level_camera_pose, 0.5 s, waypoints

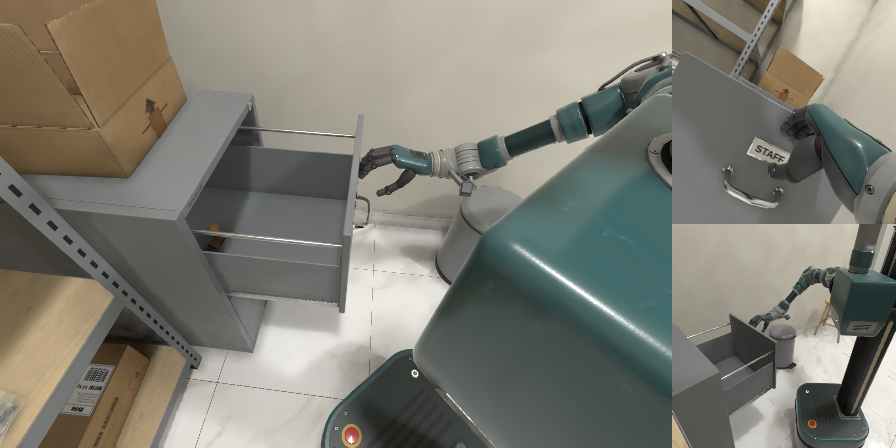R 95 483 546, -75 66 -7, -66 -75 10, 55, tips 15 11 124, 21 82 126, 4 82 126, -12 82 122, -28 85 109. Camera 1113, 1 76 65, 100 -2 0
R524621387425566493434425510055t500500500i500500500m500500500r500500500l500500500

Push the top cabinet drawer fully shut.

R492621390425566494434426510057t500501500m500503500
